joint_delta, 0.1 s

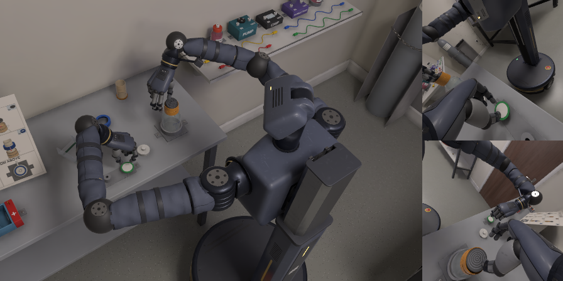R joints 95 -2 -73 59 -65 84 128, 502 143 974, 0 0 -100, -43 90 0, 51, tips 15 14 124, 23 80 126, 7 80 125, -10 40 66, -22 39 60. L joints 84 75 -81 98 126 -91 -86, 418 349 863, 0 0 -100, 34 94 0, 9, tips 15 -29 125, 15 -64 125, 7 -43 74, -10 -40 66, -21 -39 60. Torso joints 548. Base. Camera -382 665 2063, 47 -41 -78, -58 -81 8

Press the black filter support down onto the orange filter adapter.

R503503491501509494497501t500500500i500500500m500501500r500500500l501501499 L500500500500500500500501t500500500i500500500m500500500r500500500l500500500 B500500500
